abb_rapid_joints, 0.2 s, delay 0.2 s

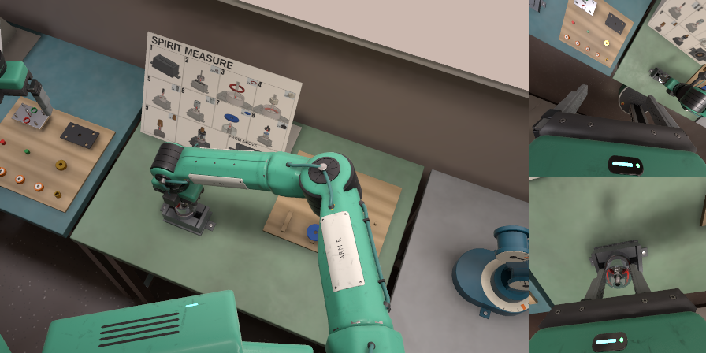R joints 79 -4 -110 69 -94 68 -84, 566 132 92, 0 0 -100, -34 -94 0, 45. L joints 103 61 -89 91 97 -101 31, 604 420 433, 1 -1 -100, 0 -100 1, 110. Torso joints 809. Base. Camera 30 -101 1326, 45 2 -89, 6 -100 0
T_ROB_R: MoveAbsJ [79.3,-4.3,-109.8,69.2,-93.8,68.3,-84.2], vmax, fine, tool0;
T_ROB_R: g_MoveTo 44.6;
T_ROB_L: MoveAbsJ [102.9,60.8,-89.3,91.3,96.6,-101.2,31.2], vmax, fine, tool0;
T_ROB_L: g_MoveTo 110.0;
Set_torso [808.9];
Set_base [0.0,0.0,0.0];

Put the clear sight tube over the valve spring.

T_ROB_R: MoveAbsJ [79.3,-4.4,-109.8,69.1,-93.7,68.3,-84.3], vmax, fine, tool0;
T_ROB_R: g_MoveTo 59.6;
Set_base [0.1,0.1,0.0];
